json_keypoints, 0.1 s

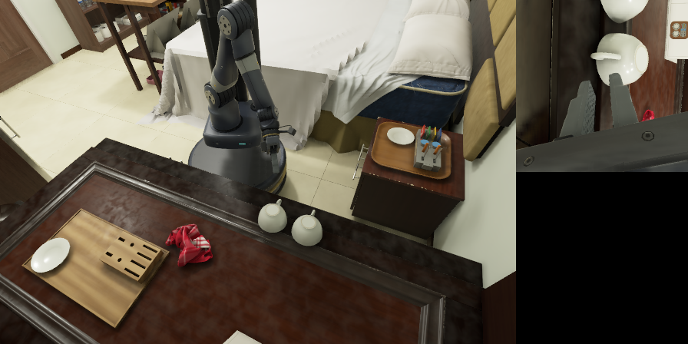R 418 257 219, 81 15 -57, 56 10 82, 18. Base. Camera 1096 300 996, -65 -11 -75, -8 99 -8
{"arm": {"points": [321.5, 238.5, 287.9, 407.5, 254.5, 203.5, 428.9, 258.5, 234.7]}, "base": [0.0, 0.0, 0.000]}

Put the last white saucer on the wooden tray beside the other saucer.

{"arm": {"points": [355.6, 191.9, 298.2, 442.3, 197.6, 213.2, 464.2, 199.3, 244.2]}, "base": [-0.1, -0.1, 0.000]}
